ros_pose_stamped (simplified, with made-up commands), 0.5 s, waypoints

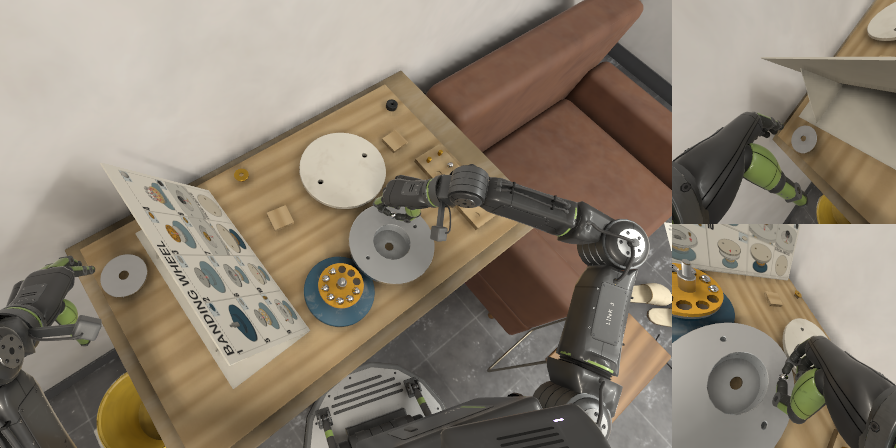R 520 -81 77, 1 0 -100, 64 77 0, 3, tips 18 33 107, 18 58 109, 6 45 63, -10 43 56, -22 41 51. L 450 522 219, 0 -1 -100, -100 9 0, 96, tips 15 12 123, 21 -106 124, 4 -106 125, -13 -107 122, -28 -104 102. Base. Camera 201 222 904, 37 -19 -91, -30 -95 8
right_pose: {position: {x: 0.5198, y: -0.0814, z: 0.0769}, orientation: {x: 0.342, y: 0.940, z: 0.000, w: 0.006}}
right_gripper: {position: 0.0032}
right_thumb: {thumb_x: 0.0181, thumb_y: 0.0331, thumb_z: 0.1065}
right_index: {index_x: 0.0182, index_y: 0.0577, index_z: 0.1086}
right_middle: {middle_x: 0.0063, middle_y: 0.0450, middle_z: 0.0628}
right_ring: {ring_x: -0.0101, ring_y: 0.0433, ring_z: 0.0557}
right_little: {little_x: -0.0218, little_y: 0.0413, little_z: 0.0511}
left_pose: {position: {x: 0.4497, y: 0.5224, z: 0.2191}, orientation: {x: 0.676, y: -0.737, z: 0.004, w: 0.003}}
left_gripper: {position: 0.0960}
left_thumb: {thumb_x: 0.0150, thumb_y: 0.0120, thumb_z: 0.1231}
left_index: {index_x: 0.0211, index_y: -0.1056, index_z: 0.1242}
left_middle: {middle_x: 0.0040, middle_y: -0.1062, middle_z: 0.1253}
left_ring: {ring_x: -0.0126, ring_y: -0.1069, ring_z: 0.1215}
left_little: {little_x: -0.0281, little_y: -0.1044, little_z: 0.1022}
base: {forward: 0.0000, left: 0.0000, turn_left: 0.000}

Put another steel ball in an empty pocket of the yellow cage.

right_pose: {position: {x: 0.4612, y: 0.0194, z: 0.0806}, orientation: {x: 0.398, y: 0.917, z: 0.002, w: 0.001}}
right_gripper: {position: 0.0000}
right_thumb: {thumb_x: 0.0189, thumb_y: 0.0451, thumb_z: 0.1002}
right_index: {index_x: 0.0214, index_y: 0.0436, index_z: 0.0998}
right_middle: {middle_x: 0.0063, middle_y: 0.0451, middle_z: 0.0628}
right_ring: {ring_x: -0.0103, ring_y: 0.0436, ring_z: 0.0554}
right_little: {little_x: -0.0214, little_y: 0.0413, little_z: 0.0511}
left_pose: {position: {x: 0.4496, y: 0.5224, z: 0.2194}, orientation: {x: 0.676, y: -0.737, z: 0.004, w: 0.002}}
base: {forward: 0.0001, left: -0.0001, turn_left: 0.000}
